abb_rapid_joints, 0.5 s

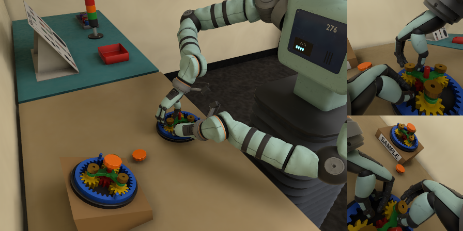R joints 50 58 -66 117 53 -79 96, 455 -180 51, 0 1 -100, 100 8 0, 26, tips 5 20 103, 18 60 105, 3 58 104. L joints 41 12 -56 83 50 -43 68, 426 -148 17, -24 -64 -73, -93 36 -1, 0, tips 14 -31 104, 13 -49 105, 4 -36 63. Torso joints 332. Base. Camera 765 489 620, -35 -72 -60, -90 44 0
T_ROB_R: MoveAbsJ [50.0,58.4,-66.3,117.1,53.0,-79.4,95.7], vmax, fine, tool0;
T_ROB_R: g_MoveTo 26.3;
T_ROB_R: Set_thumb [4.9,19.9,102.8];
T_ROB_R: Set_index [17.9,59.7,105.0];
T_ROB_R: Set_middle [3.5,57.9,103.6];
T_ROB_L: MoveAbsJ [40.9,12.2,-56.0,82.5,50.2,-43.4,67.5], vmax, fine, tool0;
T_ROB_L: g_MoveTo 0.0;
T_ROB_L: Set_thumb [13.9,-30.5,104.5];
T_ROB_L: Set_index [13.3,-48.6,105.5];
T_ROB_L: Set_middle [4.4,-36.3,62.6];
Set_torso [332.3];
Set_base [0.0,0.0,0.0];

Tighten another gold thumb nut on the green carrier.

T_ROB_R: MoveAbsJ [55.6,65.7,-72.5,111.6,67.2,-46.1,40.9], vmax, fine, tool0;
T_ROB_R: g_MoveTo 34.9;
T_ROB_R: Set_thumb [12.3,15.4,104.5];
T_ROB_R: Set_index [17.9,62.7,105.0];
T_ROB_R: Set_middle [3.5,62.2,104.5];
T_ROB_L: MoveAbsJ [40.7,11.6,-56.5,80.9,49.7,-42.6,66.8], vmax, fine, tool0;
T_ROB_L: g_MoveTo 4.4;
T_ROB_L: Set_thumb [3.9,-27.4,104.2];
T_ROB_L: Set_index [12.2,-51.8,106.3];
T_ROB_L: Set_middle [4.3,-36.2,62.6];
